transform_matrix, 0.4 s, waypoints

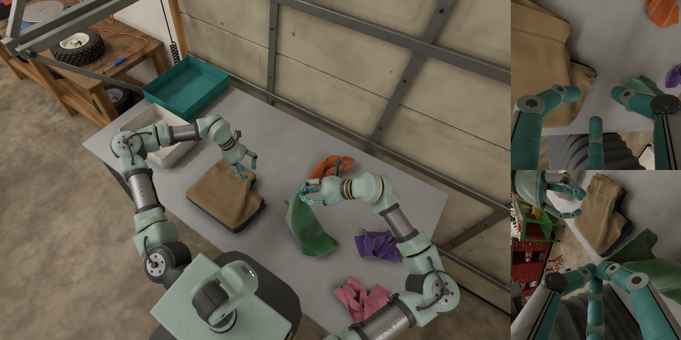R 474 39 1128, -16 75 -65, -4 -66 -75, 1, tips 0 -7 148, 6 5 147, -9 5 149. L 486 290 1024, 15 -40 -91, 79 -50 35, 42, tips 0 29 146, 25 -15 147, -25 -15 147. Base. Camera 1 -114 1959, 45 33 -83, 59 -81 0
right matrix: 0.987 -0.041 -0.156 0.474 0.091 -0.658 0.748 0.039 -0.133 -0.752 -0.645 1.128; gripper: 0.001; thumb: 0.000 -0.007 0.148; index: 0.006 0.005 0.147; middle: -0.009 0.005 0.149
left matrix: 0.593 0.792 0.146 0.486 0.768 -0.502 -0.399 0.290 -0.242 0.349 -0.905 1.024; gripper: 0.042; thumb: 0.000 0.029 0.146; index: 0.025 -0.015 0.147; middle: -0.025 -0.015 0.147
base: 0.000 0.000 0.000

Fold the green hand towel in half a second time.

right matrix: 0.987 -0.041 -0.155 0.475 0.090 -0.658 0.748 0.039 -0.133 -0.752 -0.646 1.128; gripper: 0.000; thumb: 0.000 0.005 0.142; index: -0.005 -0.003 0.140; middle: 0.009 -0.005 0.138
left matrix: 0.593 0.791 0.146 0.486 0.768 -0.502 -0.399 0.290 -0.242 0.349 -0.905 1.024; thumb: 0.000 0.030 0.147
